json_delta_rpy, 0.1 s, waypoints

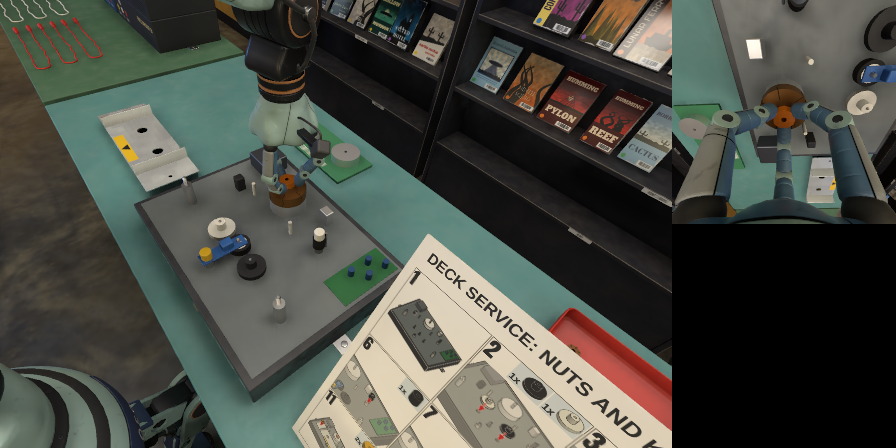R 398 67 909, 0 0 -100, -80 60 0, 19, tips 0 -17 146, 15 9 146, -16 9 146. Base. Camera 138 -286 1295, 49 45 -75, 72 -69 6

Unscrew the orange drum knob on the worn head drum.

{"arm": {"position": {"x": 0.0, "y": 0.0, "z": 1.0}, "rotation": {"roll": 0.0, "pitch": 0.0, "yaw": 25.6}, "grip": 0.04, "thumb": {"thumb_x": 0.0, "thumb_y": 12.7, "thumb_z": -6.0}, "index": {"index_x": -14.4, "index_y": -11.4, "index_z": -9.0}, "middle": {"middle_x": 15.0, "middle_y": -9.2, "middle_z": -8.3}}, "base": {"forward": 0.1, "left": -0.1, "turn_left": 0.0}}
